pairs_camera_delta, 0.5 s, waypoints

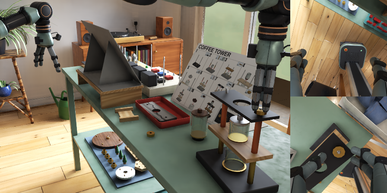R 281 9 711, 0 94 35, -41 32 -85, 50, tips 0 -34 146, 12 33 147, -12 33 147. L -425 -133 1290, 0 93 35, 77 23 -60, 126, tips 0 75 145, 12 -74 147, -12 -74 147. Base. Camera 525, 0 -93 -36

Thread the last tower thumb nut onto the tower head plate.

R: position x=-73 y=-42 z=+80 rotation rx=+0.0 ry=-28.8 rz=-11.3 grip=+1 thumb thumb_x=+0 thumb_y=+1 thumb_z=+0 index index_x=+0 index_y=+0 index_z=+0 middle middle_x=+0 middle_y=+0 middle_z=+0 | L: position x=+0 y=+0 z=+0 | base forward=+0 left=+0 turn_left=+0.0
